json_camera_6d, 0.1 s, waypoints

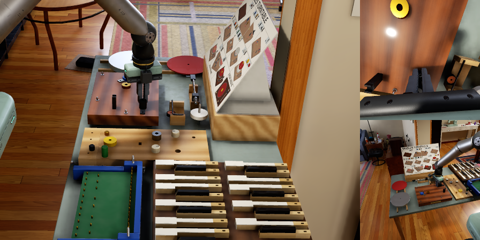R -119 -68 1756, -5 86 51, 94 -13 31, 7. Base. Camera 1673, 5 -86 -51
{"arm": {"position": [-0.119, -0.068, 1.756], "rotation": [-0.330, -0.499, 0.801, 0.943, -0.132, 0.306], "gripper": 0.007}, "base": [0.000, 0.000, 0.000]}

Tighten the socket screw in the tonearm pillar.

{"arm": {"position": [-0.115, -0.068, 1.756], "rotation": [0.383, -0.458, 0.802, 0.922, 0.234, -0.307], "gripper": 0.000}, "base": [0.000, 0.000, 0.000]}
